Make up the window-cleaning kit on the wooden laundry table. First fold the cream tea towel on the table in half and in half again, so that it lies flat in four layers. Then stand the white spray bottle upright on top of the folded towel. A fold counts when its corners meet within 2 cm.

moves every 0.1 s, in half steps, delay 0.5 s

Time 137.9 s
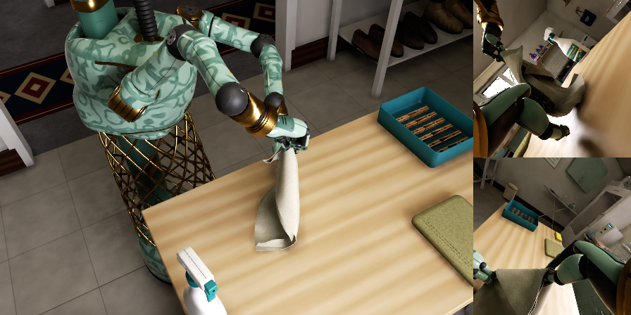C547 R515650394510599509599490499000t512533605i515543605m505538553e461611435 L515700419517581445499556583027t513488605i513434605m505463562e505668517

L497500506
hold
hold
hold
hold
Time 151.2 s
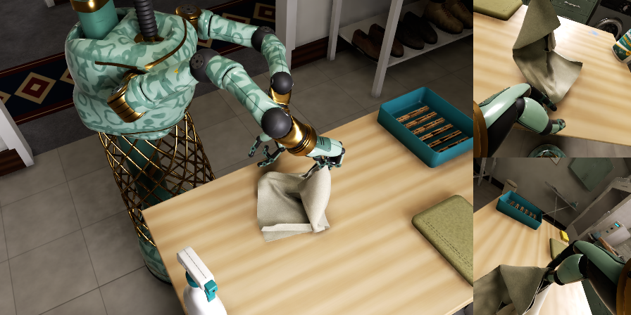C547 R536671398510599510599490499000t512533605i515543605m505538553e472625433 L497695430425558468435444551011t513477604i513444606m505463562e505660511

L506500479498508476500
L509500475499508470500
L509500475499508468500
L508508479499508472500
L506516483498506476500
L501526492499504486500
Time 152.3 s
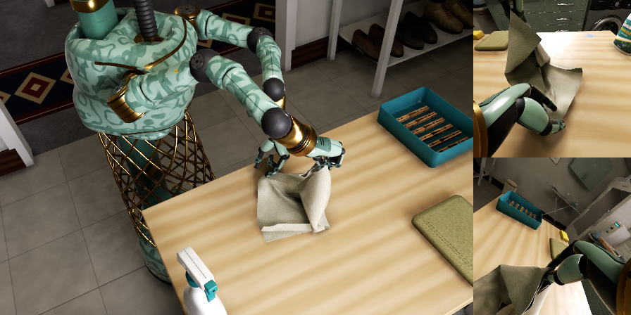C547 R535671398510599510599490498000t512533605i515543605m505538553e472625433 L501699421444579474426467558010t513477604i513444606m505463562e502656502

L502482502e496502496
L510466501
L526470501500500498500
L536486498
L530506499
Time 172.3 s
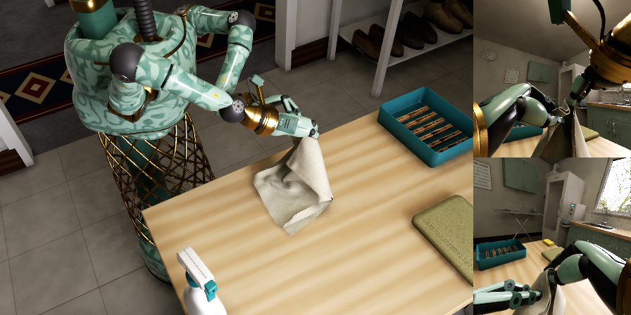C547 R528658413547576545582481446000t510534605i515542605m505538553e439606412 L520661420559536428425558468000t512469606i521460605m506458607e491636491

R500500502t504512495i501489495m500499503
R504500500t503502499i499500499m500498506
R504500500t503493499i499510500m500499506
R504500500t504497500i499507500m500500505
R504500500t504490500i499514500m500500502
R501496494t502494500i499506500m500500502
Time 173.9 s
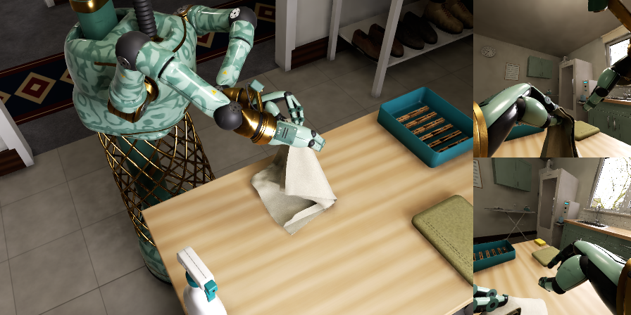C547 R525656398549577542577485438009t513524604i513555605m506537562e441604417 L521658419555545430419550469000t512469606i521462604m506459606e492634493

R480556500501514506500t500497501i500501501m500500501
R480564500500516504500t500501500i500500501m500500501 L500498502500500502500
R479570504502516504500t499495502i499504502m500500502 L500500504
R481570504502516504500t500501500i500499500
R484562502502514504500t499498501i499500500
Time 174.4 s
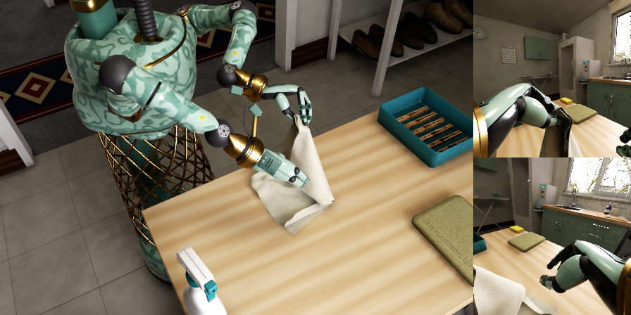C547 R518670389551579534561496421003t513529603i514551604m505537561e432614400 L524655418545559433411535472000t512469606i521462604m506459606e492631495

R484550502502510504500
R488536503502506504500
R494518503502504502500
hold
hold
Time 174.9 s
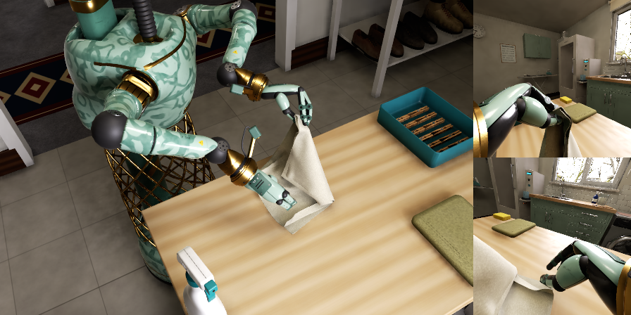C547 R514688389552581527548499412004t513527604i513551605m505537562e430629389 L524655418544560433410534472000t512469606i521462604m506459606e492631495

hold
hold
hold
R498498502
hold
hold
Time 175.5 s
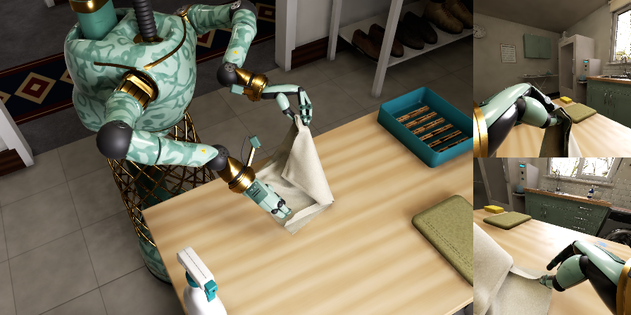C547 R512693389552581527545500411006t512526605i513552605m505537562e431632388 L524655418544560433410534472000t512469606i521462604m506459606e492631495

R497518512494498497500
R494538519490494495500
R492542519490494495500e505546486
R494536517492496495500e505544488
R495528512494498495500e509530495
R495522506e504522496
R498516504e506518499
R500512502t500498500i500503500e504514498
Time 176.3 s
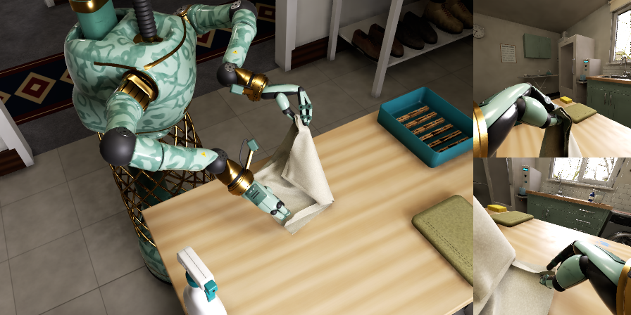C547 R512701392553581523548494413006t512526605i513552605m505537562e432638386 L524655418544560433410534472000t512469606i521462604m506459606e492631495

R500506500e502512498
R500504498t500496500i500504500e500508498
R502502496502500502500t499494500i500504500e502504500
R502502496t498493500i499504500
R502502496502500502500t498492499i500504500
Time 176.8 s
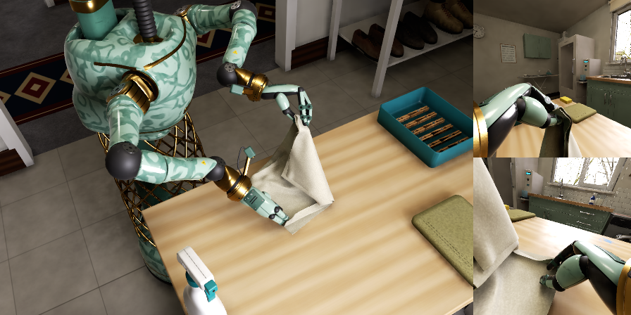C547 R511706392555581522549491413006t513526605i513552605m505537562e432645385 L524655418544560433410534472000t512469606i521462604m506459606e492631495

R502502498t497492499i500504500
R502500498t497491500i500504500
R500500498502500500500t497490500i500505500
R500500498t497490500i500505500
R500500498502500502500t497490500
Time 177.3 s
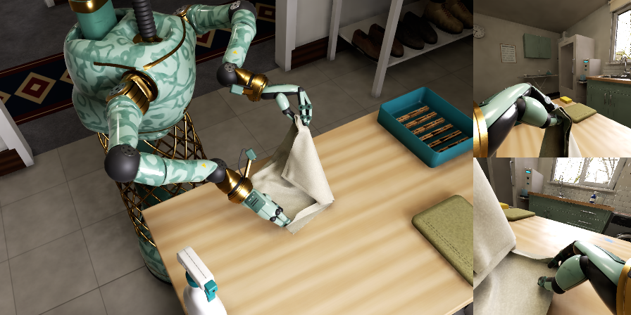C547 R512706391554581524549493413014t514521604i513558605m505537562e432645385 L524655418544560433410534472000t512469606i521462604m506459606e492632495

R500502498506500505500t497492500
R500502500508500505500
R500500502500496500500t499503501i500497500
R500500504492490495500t500511500i500492499m500500498
R502500504492480495500t501518499i501486498m500500497
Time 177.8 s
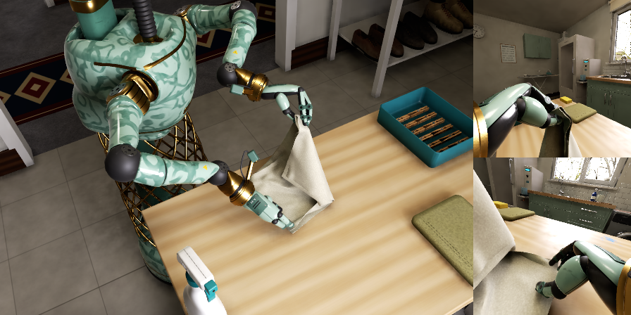C547 R513706390552581526549496413028t513510604i513565605m505537562e432645385 L524655418544560433410534472000t512469606i521462604m506459606e492631495

R506502503496470500500t500518498i501487498e494508497
R508502503498468500500t499508499i500495499m500500499
R508500503500468500500t498496500i499507501m500500502e504502500
R508498505500468500500t498486502i499516502e512494503
R508498505500468500500t498490502i499510502e523486506
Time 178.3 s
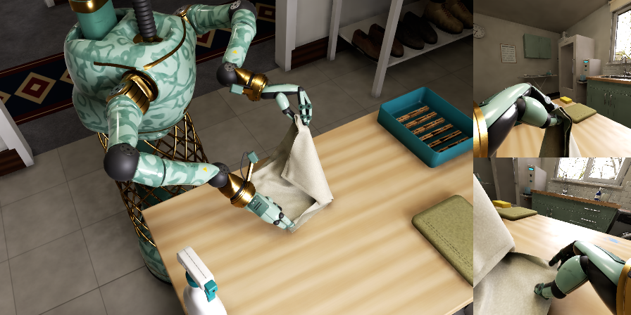C547 R513706390550581530558495419014t514520604i514555604m505537560e431645384 L524655418544560433410534472000t512469606i521462604m506459606e492631495

R508500505500470500500t498484501i500511501m500500501
R508500505500472500500t497489500i500502500
R505500507498474500500t496484500i500507500
R506500505500478500500t496489500i500502500
R504502504501484506500t495487499i500505500
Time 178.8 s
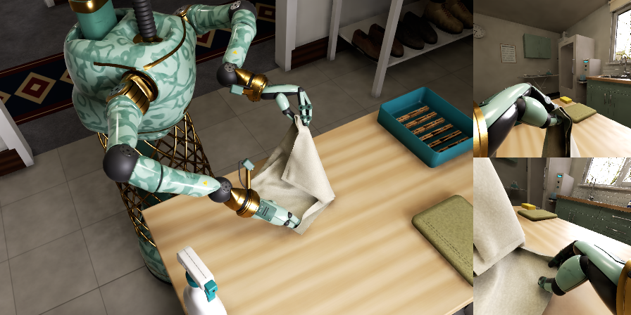C547 R515706391539581543578495438019t515519604i513563605m505537562e432644385 L524655417544560433410534472000t512469606i521462604m506459606e492631495

R502504504503490510500
Rt495493499
R498498502t497498500i500498500
R498490502t500510501i500492500m500500499
R496476504t501518501i501486499m500500497
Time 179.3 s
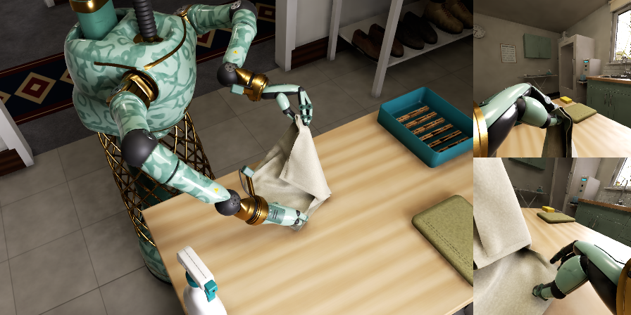C547 R517706392526581552591498458038t514503604i513570605m505537562e443638389 L524655418544560433410534472000t512469606i521462604m506459606e492631495

R485456505t502521500i501484498
R476444504500500500500t501500500i500508500m500500501
R481462504
hold
R498500502
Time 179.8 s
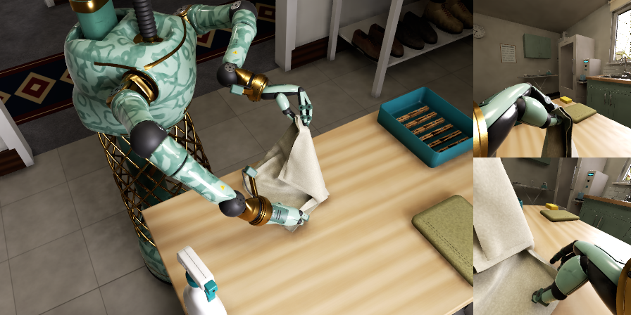C547 R517704391524581553591500458031t512507605i513564605m505537561e445635391 L524655417544560433410534472000t512469606i521462604m506459606e492631495

hold
hold
hold
hold
hold
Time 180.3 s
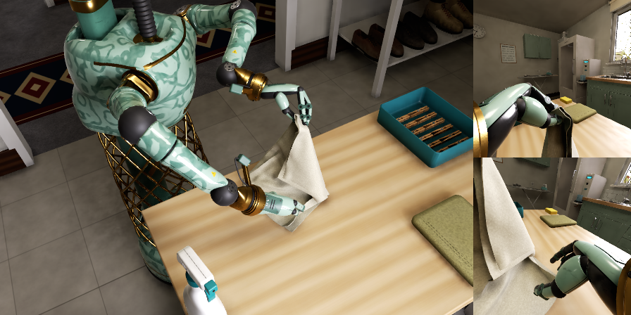C547 R514696392524581553591500458034t513508605i513571605m505537562e442628393 L524655418544560433410534472000t512469606i521462604m506459606e492631495

hold
R489494507502514498500t500501500i500499500 L500500500500504502500
R479488512505528494500t500505500i500494500 L500498496500508502500
R474484515505534494500t500503500i500497500 L498498496500510502500
R474484515505534494500t500505500i500496500 L496498496500510504500
R474486515507532495500t500502500 L498498496502508504500
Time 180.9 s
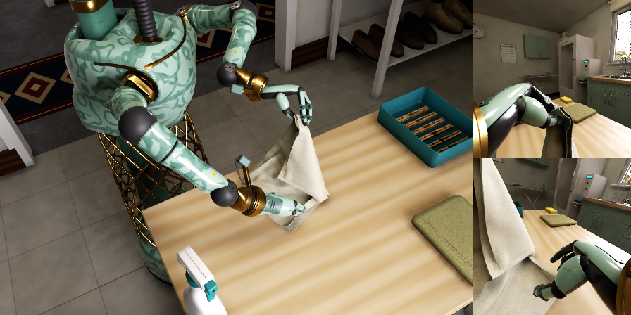C547 R514696391524581553591500458034t513507605i513572605m505537562e442628393 L524655418544560433410534472000t512469606i521462604m506459606e492631495

R474488515507532495500t500504500i500495500e449544483 L501498494502508504500
R476488514504532496500t500502500i500498500e461540488 L501500494500510504500
R478486516504532496500t500504499i500495499e471540491 L500500496500510504500
R482488520507532495500t500502500i500499500e486528495 L500500496502508502500
R487490525507534495500t500504499i500496499 L498500496500506502500
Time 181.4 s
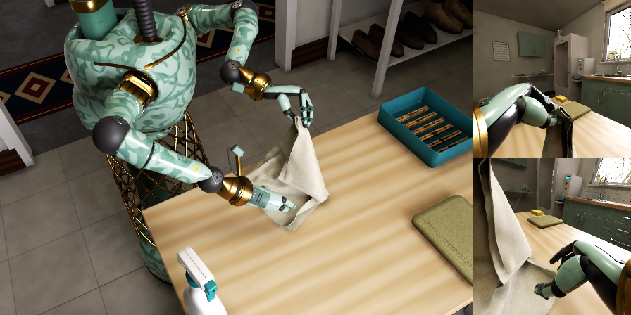C547 R509693394541578548577499436028t513511605i513567605m505537562e423634386 L524655416537561430408532478000t512469606i521462604m506459606e493631497

R493494527505534494500t500501500i499500500 L498500498500506502500
R497494532505532494500t500504500i500496500 L500498500500506502500
R501494534507532495500t500501501i500500501 L500498500500504502500
R500496536507532495500t500504500i501496500e569484511 L498500500500504502500
R500496536505532494500t500501500i500499500e568510507 L498500498500504502500
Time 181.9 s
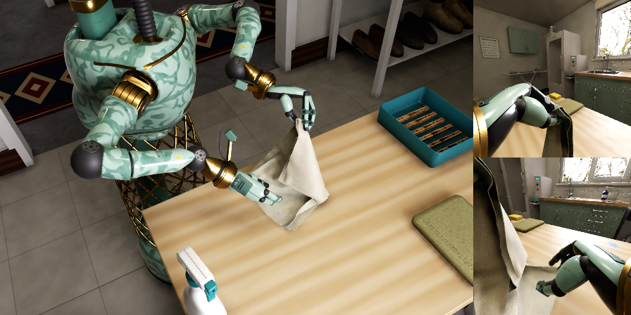C547 R505689398558573536553500415022t513516604i513563605m505537562e417642384 L524655413530563428405529486000t512469606i521462604m506459606e494632497

R501496532505530494500t499500500e558542502 L498498498500504502500
R498498520504520496500e534542499 L496498500500504500500
Re510520499
L498500504500500500500
hold
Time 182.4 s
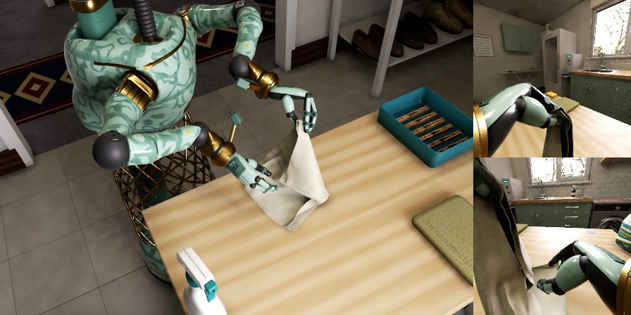C547 R505688406571568519524502403016t513519605i513560605m505537562e434638386 L525655412525564427404527491000t512469606i521462604m506459606e494632497

hold
hold
hold
hold
hold
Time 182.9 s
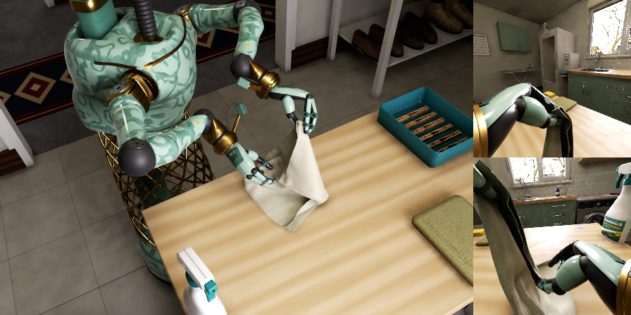C547 R505687409574566512512504401017t513519605i513559605m505537562e438644386 L524655411523564427404526493000t512469606i521462604m506459606e494632497

R512504501
R526510499
R530512497
R526510497t500502500
R521508494500500498500t500501500
R517504494t500502500
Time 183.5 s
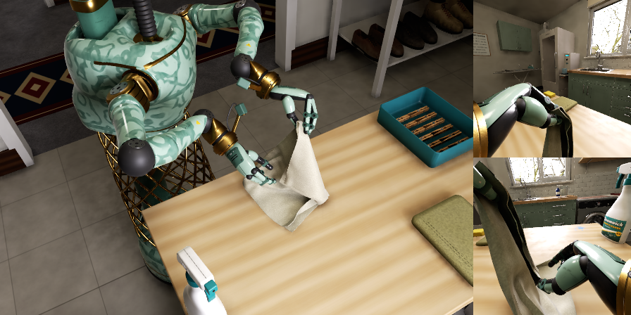C547 R506688408574566512513504401017t513519605i513559605m505537562e439644386 L524655411523564427404526493000t512469606i521462604m506459606e494632497

R515504493t500500499i500499500
R513502491t500501500i500501500
R513502491i500499500
R513500491t500499500i500501500
R513500491t500504499i500495499
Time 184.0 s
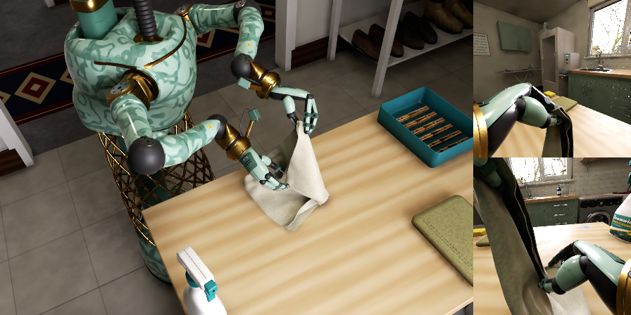C547 R514691406574566512513504401016t513520605i513559605m505537562e443644388 L525655411523564427404526493000t512469606i521462604m506459606e494632497

R511500493t500501500i500499500
Rt500505499i500496499
Rt501509498i501493498m500500498
Rt500498500i500501500m500500501
Rm500500501
